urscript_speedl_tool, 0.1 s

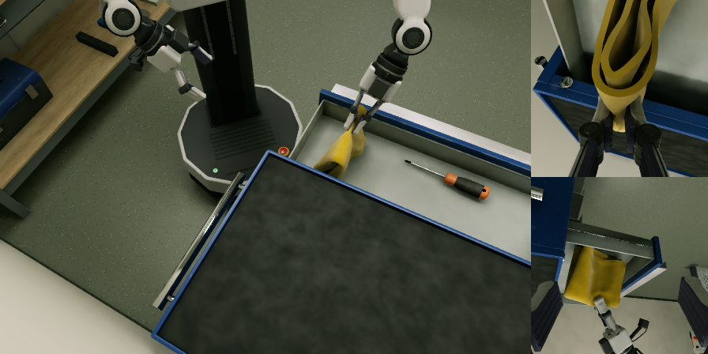R -168 685 625, 59 81 -4, 6 0 100, 95. L 156 753 539, -44 81 -39, 86 25 -44, 9. Camera 1766, -5 88 48, 100 5 0

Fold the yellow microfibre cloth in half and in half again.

speedl(in_tool([0.000, 0.000, 0.000, 0.00, 0.00, 0.00]), a=5) # right
rq_move(2) # right
speedl(in_tool([-0.020, -0.119, -0.064, -0.09, -0.10, 0.02]), a=5) # left
rq_move(241) # left
